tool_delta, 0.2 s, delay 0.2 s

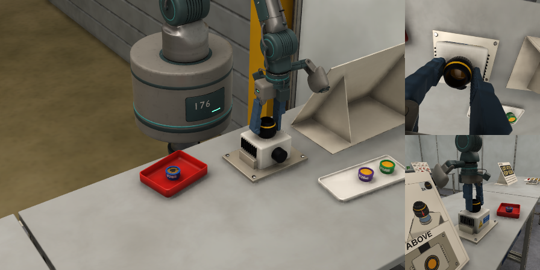R 190 972 1560, 0 100 0, 91 0 42, 55. Base. Camera 1082, -1 54 84, 100 1 0

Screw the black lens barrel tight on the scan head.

R498497501500500512490 B500500500
